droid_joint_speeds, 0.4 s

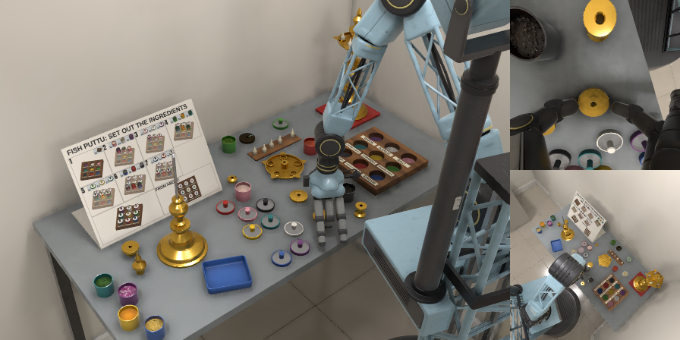R joints -14 34 18 137 -41 15 -101, 433 215 17, -1 0 -100, -98 18 1, 52, tips 0 -38 161, 30 124 157, 0 37 163, -30 122 159. Torso joints 459. Base. Camera -792 842 1284, 74 -25 -63, -32 -95 0

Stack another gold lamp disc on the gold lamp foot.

[-0.03, 0.02, -0.03, 0.00, -0.02, -0.03, 0.02, 0.71, 0.000, 0.001, -0.002, 0.000, 0.000, 0.000, 0.000, -0.016, -0.008, 0.000, -0.002, 0.002, 0.000, 0.000, 0.000, 0.000]
